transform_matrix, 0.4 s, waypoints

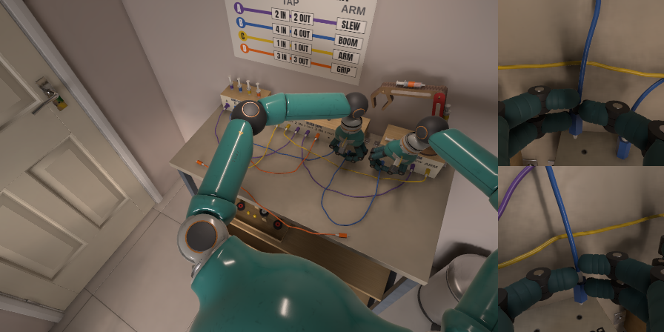R 615 -37 35, 4 34 -94, -1 94 34, 2, tips 0 -11 129, 12 6 131, -12 10 131. L 613 74 36, 4 -3 -100, 3 100 -3, 2, tips 0 7 130, 12 -9 129, -12 -15 131. Base. Camera -33 -37 826, 47 39 -79, 51 -85 -12
right matrix: -0.999 -0.011 0.041 0.615 0.004 0.940 0.340 -0.037 -0.042 0.340 -0.940 0.035; gripper: 0.002; thumb: 0.000 -0.011 0.129; index: 0.012 0.006 0.131; middle: -0.012 0.010 0.131
left matrix: -0.999 0.027 0.037 0.613 0.026 0.999 -0.034 0.074 -0.038 -0.033 -0.999 0.036; gripper: 0.002; thumb: 0.000 0.007 0.130; index: 0.012 -0.009 0.129; middle: -0.012 -0.015 0.131
base: 0.000 0.000 0.000

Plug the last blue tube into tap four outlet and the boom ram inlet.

right matrix: -0.996 0.002 0.086 0.624 0.031 0.940 0.340 -0.036 -0.080 0.341 -0.937 0.032; gripper: 0.000; thumb: 0.000 -0.008 0.128; index: 0.012 0.003 0.129; middle: -0.012 0.007 0.129
left matrix: -0.999 0.019 0.031 0.625 0.018 0.999 -0.040 0.080 -0.032 -0.039 -0.999 0.032; gripper: 0.000; thumb: 0.000 -0.006 0.120; index: 0.012 -0.002 0.126; middle: -0.012 -0.002 0.125
